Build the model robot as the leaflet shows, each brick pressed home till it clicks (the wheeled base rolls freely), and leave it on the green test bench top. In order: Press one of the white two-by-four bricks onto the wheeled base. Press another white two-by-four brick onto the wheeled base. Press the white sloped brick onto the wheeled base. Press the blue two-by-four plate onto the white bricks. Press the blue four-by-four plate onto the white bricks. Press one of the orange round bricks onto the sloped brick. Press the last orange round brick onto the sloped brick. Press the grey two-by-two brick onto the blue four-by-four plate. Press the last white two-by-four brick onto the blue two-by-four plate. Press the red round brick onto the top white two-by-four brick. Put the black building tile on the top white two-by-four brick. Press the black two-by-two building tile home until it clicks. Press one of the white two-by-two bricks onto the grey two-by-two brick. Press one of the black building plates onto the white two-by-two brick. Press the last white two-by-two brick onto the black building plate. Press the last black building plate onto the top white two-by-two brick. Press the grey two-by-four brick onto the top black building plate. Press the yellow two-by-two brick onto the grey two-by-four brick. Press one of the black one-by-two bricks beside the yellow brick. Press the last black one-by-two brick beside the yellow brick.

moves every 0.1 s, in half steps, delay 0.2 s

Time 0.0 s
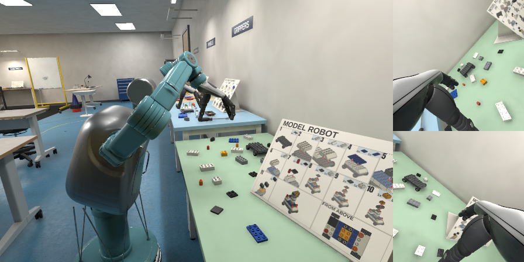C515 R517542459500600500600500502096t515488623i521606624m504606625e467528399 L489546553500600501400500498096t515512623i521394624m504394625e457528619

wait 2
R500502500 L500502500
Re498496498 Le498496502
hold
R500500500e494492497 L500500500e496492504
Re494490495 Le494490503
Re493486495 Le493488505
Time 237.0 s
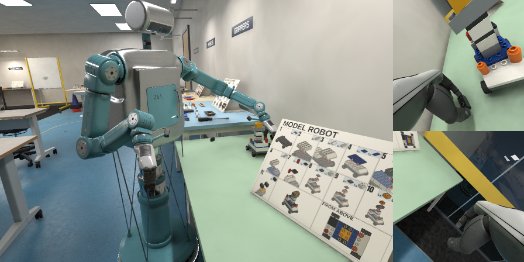C515 R461587410500600500521500402014t515526624i515568625m507544574e394567461 L603607559500600501446499584017t515477624i516433626m506457574e535527608

L500482500500502500500t501481494i502519493
L501464497500506500500t502479494i503519493m500500497
L497450495500510500500t502478494i503520494m500500497
L493446490500514500500t502479494m500500497
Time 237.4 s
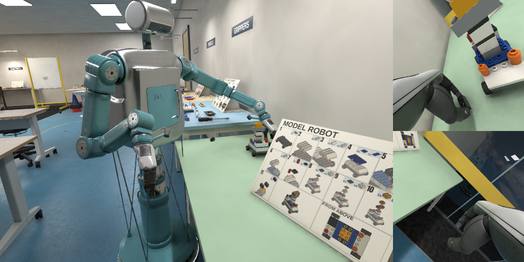C515 R461587410500600500521500402014t515526624i515568625m507544574e394567461 L603603558500600501448499585015t515475624i515435625m506457572e535525609

L486452487498514501500m500500497
L483464480498512501500m500500497
L480476475500510500500
L477488474500510500500i504520493m500500497
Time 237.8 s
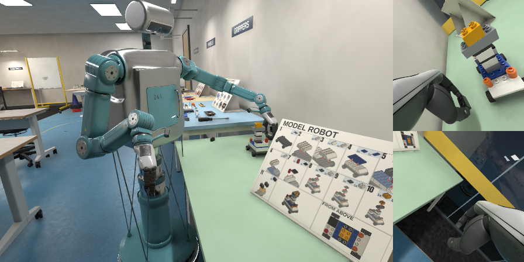C515 R461587410500600500521500402014t515526624i515568625m507544574e394567461 L600593555500600500456500590015t515475624i515434625m506456568e535521613

L485496485
L495500496m500500497
hold
hold
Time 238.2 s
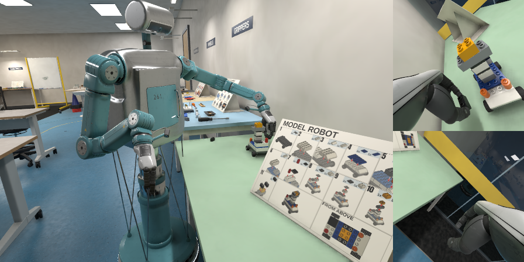C515 R461587410500600500521500402014t515526624i515568625m507544574e394567461 L597592552500600501460500592015t515475624i517434625m506456565e535520613

R500494500 L500494500m500499499
R500482500e500484500 L500478500e493494499
R500464500e500466500 L500462500e486490496
R500452500e500456500 L500452500e486484494
R498448501e504458498 L500450500e486482494
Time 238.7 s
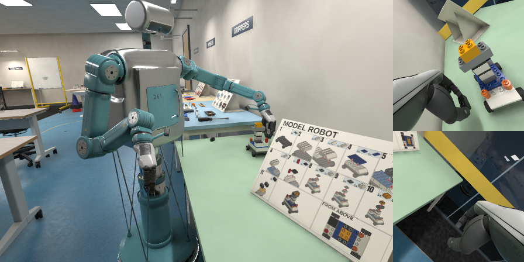C515 R461584410500600500521500402014t515526624i515568625m507544574e394564461 L598588552500600500460500592015t515475624i517435625m506456563e533518613

R500452500500500500500e502460499 L500452500500500500500e487482493
R502458499e500460500 L500460500e486484491
R500472500e496458505 L500472500e488488486
R500488500e496474505 Le491500487
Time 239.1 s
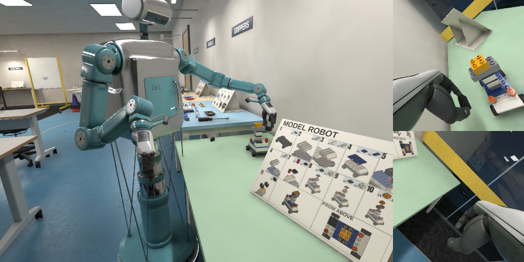C515 R461573410500600500522500402014t515526624i515568625m507544574e395555460 L597577552500600500460500592015t515475624i517435625m506455563e531515611

Re498492501
L500502500
hold
hold
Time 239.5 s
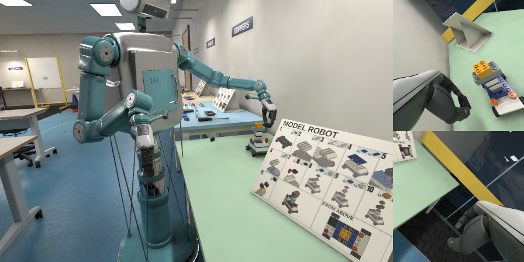C515 R461571410500600500521500402014t515526624i515568625m507544574e394551461 L597575552500600500460500592015t515475624i517435625m506455563e529515610

L499480498500506500500
L498460496500512500500
L493446490500516500500
L485444485500518500500
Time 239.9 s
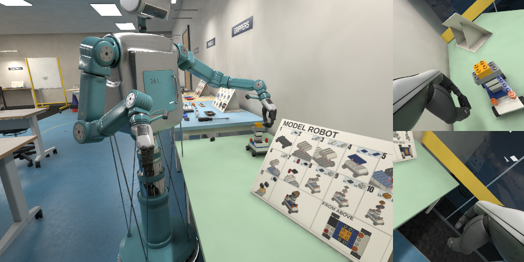C515 R461570410500600500521500402014t515526624i515568625m507544574e394552461 L597572552500600500463500593015t515475624i517435625m506455563e530513610

L478454475500520500500
L470470469500518500500t503479494
L463488461501518502500
L462502459501518502500
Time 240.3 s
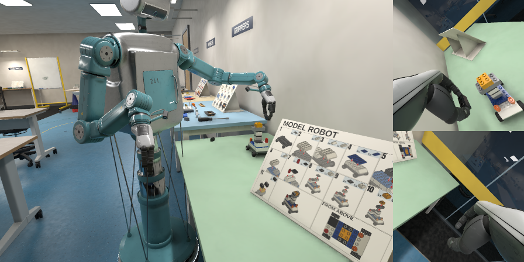C515 R461570410500600500521500402014t515526624i515568625m507544574e394551461 L594562548501600500476500597015t515475624i517435625m506455563e531510611

L471514466500516500500
L481522481500512500500
L492526493
L499524498
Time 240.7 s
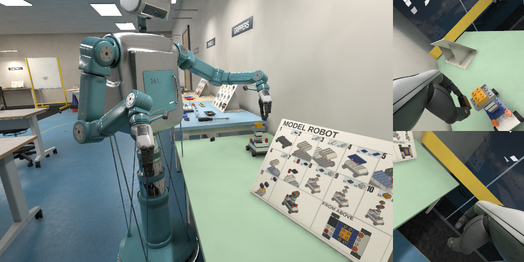C515 R461570410500600500521500402014t515526624i515568625m507544574e394552461 L587563540500600501488499599015t516475624i517435625m506455563e531513609

L500516500
hold
hold
L500500500
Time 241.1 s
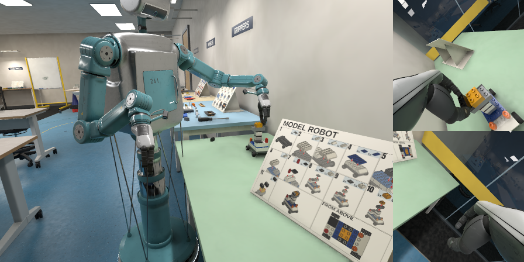C515 R461570410500600500521500402014t515526624i515568625m507544574e394552461 L586567539500600501489499599015t516475624i517435625m506455563e531514608

hold
L496500497499496498500
L494502497498494496500
L495506498
L500510500
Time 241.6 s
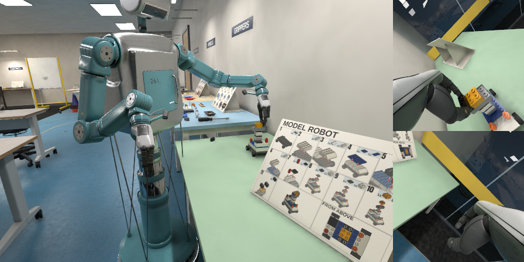C515 R461570410500600500521500402014t515526624i515568625m507544574e394552461 L585568539502600500487500599015t516475624i517435625m506455563e530514609

L500512500
L500512500
L500512500
L500514500t504479494
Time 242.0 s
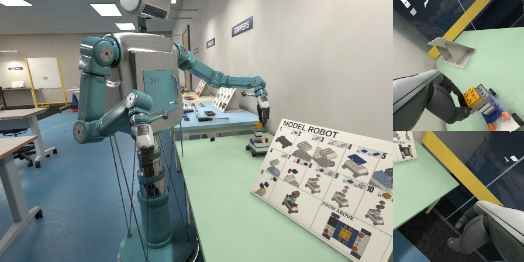C515 R461570410500600500521500402014t515526624i515568625m507544574e394551461 L586570539502600500487501599015t516475624i517435625m506455563e530515609

hold
L498510501
hold
L499512503
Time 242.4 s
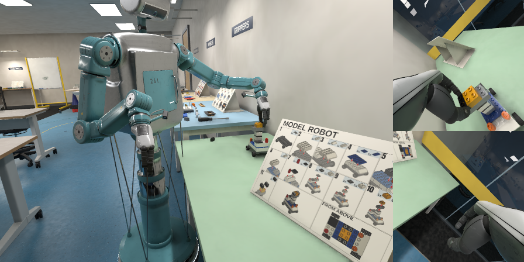C515 R461570410500600500521500402014t515526624i515568625m507544574e394551461 L586570539502600500487501599015t516475624i517435625m506455563e530515608

hold
hold
hold
L500504500t501489498i500510497
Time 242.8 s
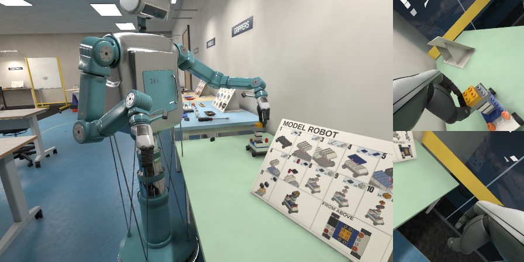C515 R461570410500600500521500402014t515526624i515568625m507544574e394551461 L586570539502600500487501599015t516475624i517435625m506455563e530515608

L498506501t499500500i500501500
Lt500501500i500499500
L499504503t501501500i501499500
Lt501502500i501498500
L500496500t501502500i501498500
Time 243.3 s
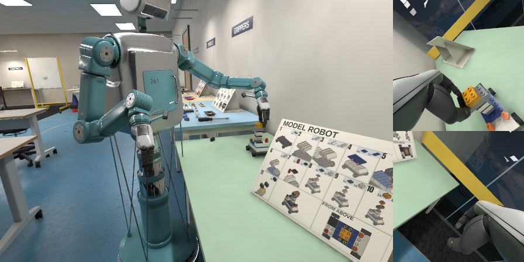C515 R461570410500600500521500402014t515526624i515568625m507544574e394552461 L585571539502600500487500599018t516477624i516433626m506455563e530516608

L500480500500498500500t500508500i500490500m500501504
L498464501500496500500t499508500i498490500m500502507
L488464502500488500500t499506500m500502507
L474474502500478500500t499502500m500500506
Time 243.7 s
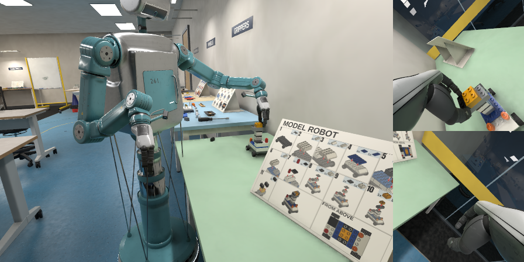C515 R461570410500600500521500402014t515526624i515568625m507544574e394552461 L585568539502600500486500599026t516482624i517426626m506456565e530514610

L458482502500470500500m500499505
L447490503500464500500
L442494506498462501500
L441498509498462501500
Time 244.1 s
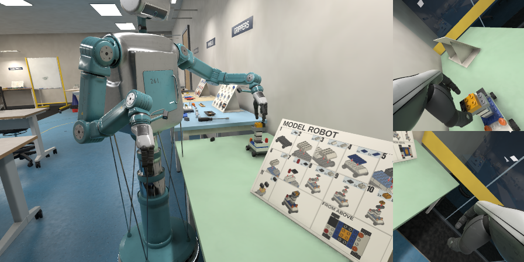C515 R461570410500600500521500402014t515526624i515568625m507544574e394551461 L579563540502600501468500595032t515486624i515421626m506457573e526508619

L444504514498464501500
L448510521498464501500
L451516528498462501500
L455520535500462500500
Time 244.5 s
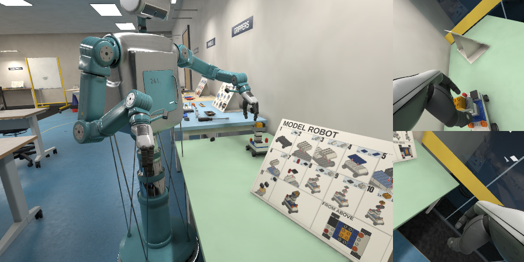C515 R461570410500600500521500402014t515526624i515568625m507544574e394551461 L567563542502600501443501582032t515486624i515421626m506457574e521501627

L461522537500462500500
L463524538498462501500
L464526539498462501500e465512519
L466528543500462500500e455528517
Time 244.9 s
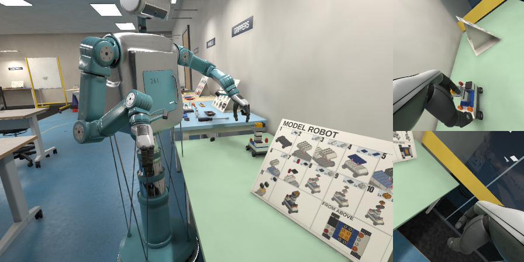C515 R461570410500600500521500402014t515526624i515568625m507544574e394551461 L557567550502600501423501563032t515486624i515421626m506457574e516497632

L469528544500462500500
L471528543500462500500
L471528543501462502500
L472528545501462502500
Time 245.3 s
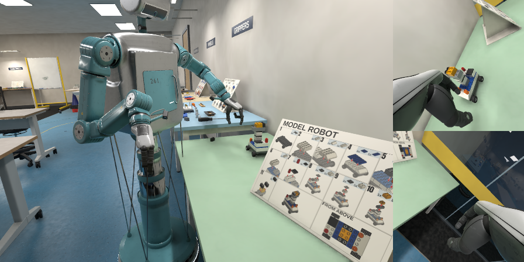C515 R461570410500600500521500402014t515526624i515568625m507544574e394551461 L550573559502600500408501539032t515486624i515421626m506457574e505504636

L472530545500462500500
L473530544502462499500e441532504
L473530544502462499500e445528500
L474530545500462500500
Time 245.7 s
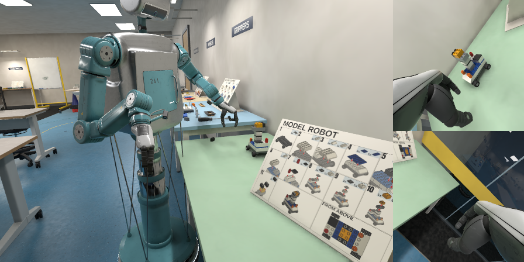C515 R461570410500600500521500402014t515526624i515568625m507544574e394552461 L544579568501600500401501511032t515486624i515421626m506457574e491511637

L473530546500462500500
L472528545500462500500
L473528544500462500500
L474528545500462500500e451518490
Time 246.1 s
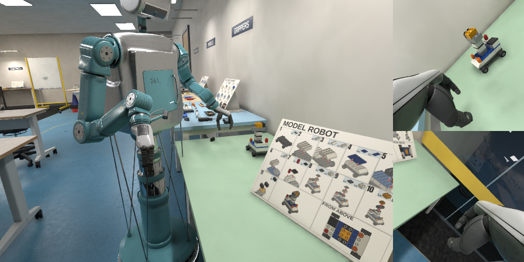C515 R461570410500600500521500402014t515526624i515568625m507544574e394551461 L538586578501600500401501483032t515486624i515421626m506457574e478517636

L472528545500464500500e455514488
L472528545500464500500e455512488
L472528545500462500500
L472526545500462500500
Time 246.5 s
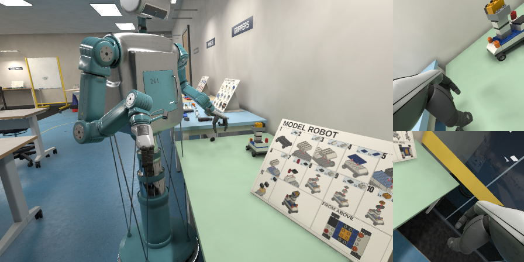C515 R461570410500600500521500402014t515526624i515568625m507544574e394551461 L532592587501600500410501456032t515486624i515421626m506457574e468520633

L469524544500462500500
L467522540501464502500
L475522529501472502500e476510485
L486522516500482500500e489510488
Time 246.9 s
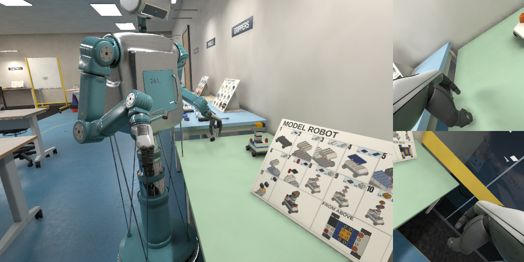C515 R461570410500600500521500402014t515526624i515568625m507544574e394551461 L525597597500600500426500433032t515486624i515421626m506457574e458522629

L495514507500490500500e496508493
hold
L500500500
hold
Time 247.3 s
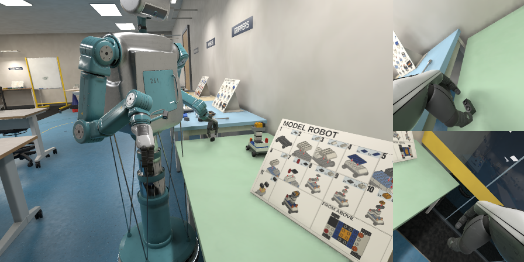C515 R461570410500600500521500402014t515526624i515568625m507544574e394551461 L522601600500600500435500424032t515486624i515421626m506457574e457524628

L500502500t500497500i500503500
L499514498t500495500i500505500
L497526499t500495500i500505500
L497530499500498500500t500496500i500506500
L499526498t500496500i500506500
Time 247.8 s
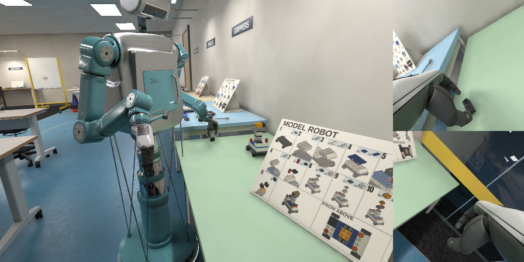C515 R461570410500600500521500402014t515526624i515568625m507544574e394551461 L522603600500600500435500424027t515482624i515425626m506457574e457525627

L500514500t500496500i500506500
L500504500t500496500i500506500
Lt500496500i500506500
Lt499500500i500502500
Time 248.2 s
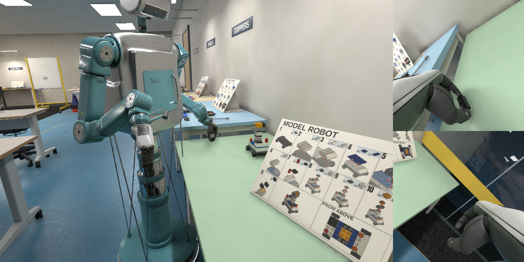C515 R461570410500600500521500402014t515526624i515568625m507544574e394551461 L522607599500600500435500424019t515478624i515432626m506457574e457527625

Lt500493498i501508497m500500499
Lt501484496i502516495m500500497
L500498500t502478494i503520493
L503486496m500500497
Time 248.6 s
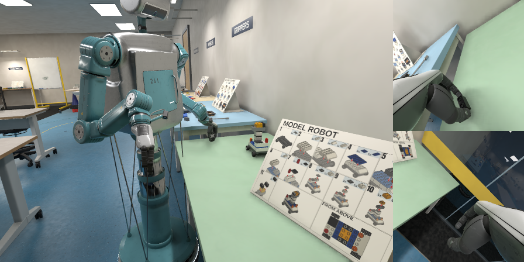C515 R461570410500600500521500402014t515526624i515568625m507544574e394551461 L522607599500600500435500424016t515477624i516435625m506456573e457527625

L504476491500502500500m500500497
L512476476500510500500m500500497
L519480463500520500500m500500497e525502505
L524484456500528500500e532500510
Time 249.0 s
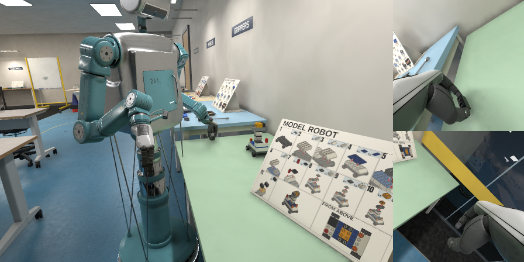C515 R461570410500600500521500402014t515526624i515568625m507544574e394551461 L522604598500600500434500425015t515476624i516435625m506456569e457527625

L524488456500534500500m500500497e533496512
L522486457500538500500e535492515
L522484457500538500500m500500497e538490516
L523484458500538500500e541488517
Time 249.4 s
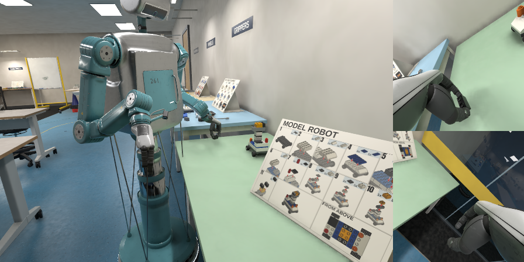C515 R461570410500600500521500402014t515526624i515568625m507544574e394551461 L527601589500600500419500441015t515476624i516435625m506456566e465526628

L524480460499538498500
L524480460498538501500m500499499
L524478460498538501500
L524478460500538500500
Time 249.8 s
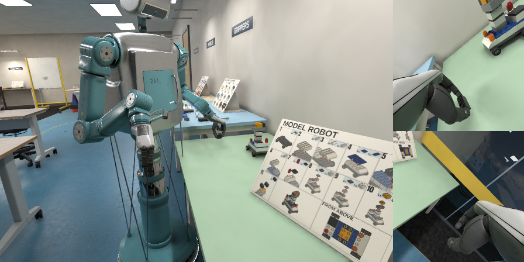C515 R461570410500600500521500402014t515526624i515568625m507544574e394551461 L532597580500600500406501466015t515476624i516435625m506456564e473524631

L522478461500538500500
L525476462500538500500
L525476462498538501500e560470511
L525476462498538501500e561468508
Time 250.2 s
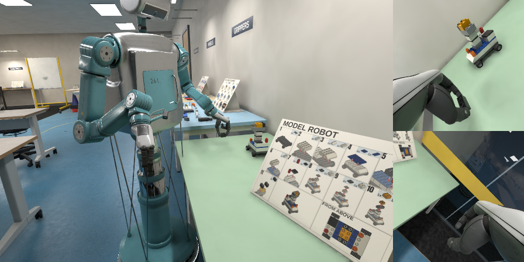C515 R461570410500600500521500402014t515526624i515568625m507544574e394551461 L538592571500600501400500494016t515476624i516435625m506455563e484520633

L523476463500538500500e559468505
L523474463500538500500
L524474465500538500500
L524474465498538501500
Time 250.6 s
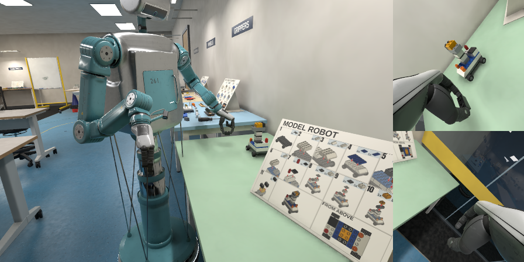C515 R461570410500600500521500402014t515526624i515568625m507544574e394551461 L543587563500600501403500523016t515476624i516435625m506455563e497513634

L526476464498536501500t503479494
L527474465500536500500
L527474465500538500500
L528474467500538500500
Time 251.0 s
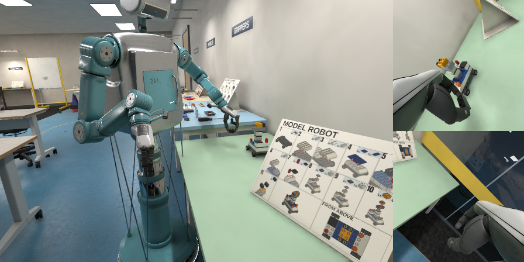C515 R461570410500600500521500402014t515526624i515568625m507544574e394551461 L549581556500600500413500549016t515476624i516435625m506455563e508506633

L529474469498538501500
L530474471498538501500
L531472470500538500500
L532472471500538500500
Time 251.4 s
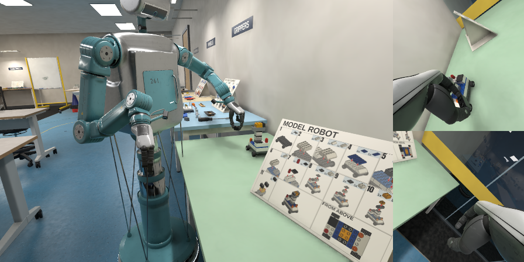C515 R461570410500600500521500402014t515526624i515568625m507544574e394551461 L555576549500600500430500572016t516476624i516435625m506455563e517499630

L534472475500538500500
L536472479500538500500
L537474480500538500500
L539474479500538500500
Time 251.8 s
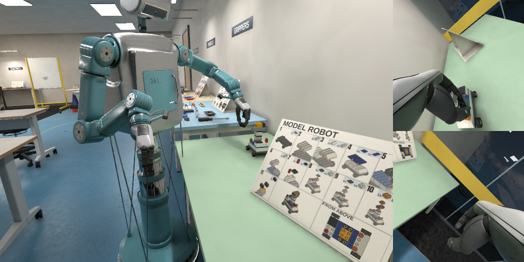C515 R461570410500600500521500402014t515526624i515568625m507544574e394551461 L562569543500600500453500588015t516476624i516435625m506455563e523499626

L537476480500536500500
L533488485500534500500
L524500490500528500500
L512514493500516500500
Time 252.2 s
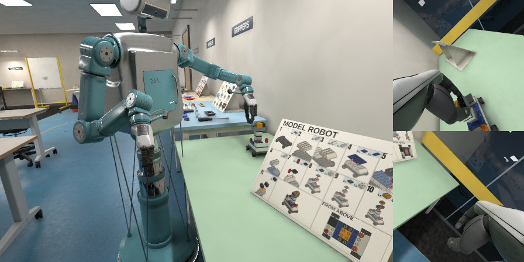C515 R461570410500600500521500402014t515526624i515568625m507544574e394551461 L570564539500600500478500598015t516476624i516435625m506455563e527505619

L504524498
L500518500
hold
L500502500
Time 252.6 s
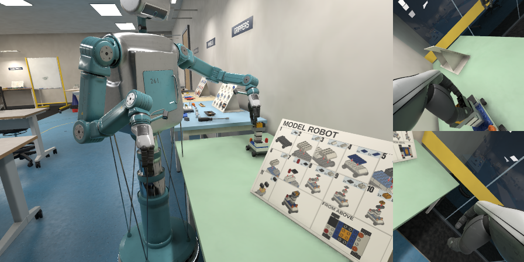C515 R461570410500600500521500402014t515526624i515568625m507544574e394551461 L573567537500600500489500599015t516476624i516435625m506455563e528508616

hold
hold
hold
L500500500500502500500
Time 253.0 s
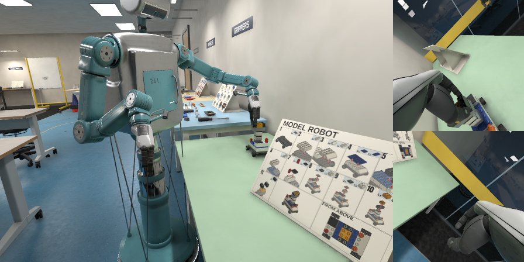C515 R461570410500600500521500402014t515526624i515568625m507544574e394551461 L573568538500600500488500599015t516476624i516435625m506455563e528508616

L503500501
L504504500
L503508501
L500512500
L500512500
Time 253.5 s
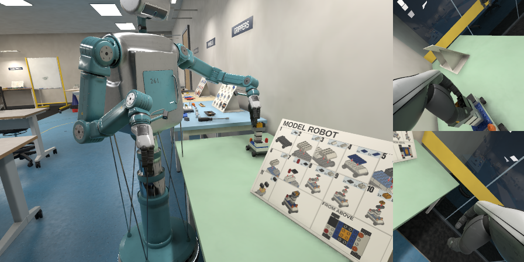C515 R461570410500600500521500402014t515526624i515568625m507544574e394551461 L573568538500600500489500599015t516476624i516435625m506455563e528509616

L500512500
L501514502
hold
L498508501
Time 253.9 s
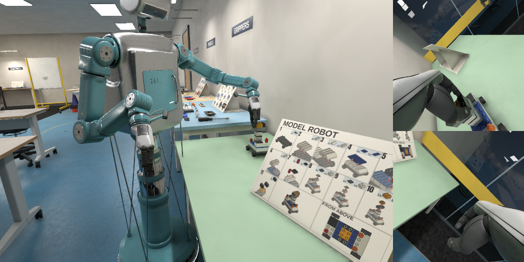C515 R461570410500600500521500402014t515526624i515568625m507544574e394551461 L573570537501600500489500599015t516475624i516435625m506455563e528510615

L499510503
hold
L499512503
hold
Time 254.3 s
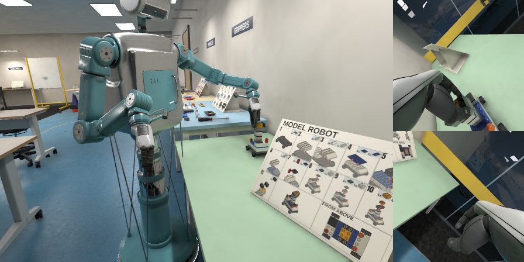C515 R461570410500600500521500402014t515526624i515568625m507544574e394551461 L573571537501600499489501599015t516475624i516435625m506455563e528510615

hold
L499512503501502502500
hold
hold
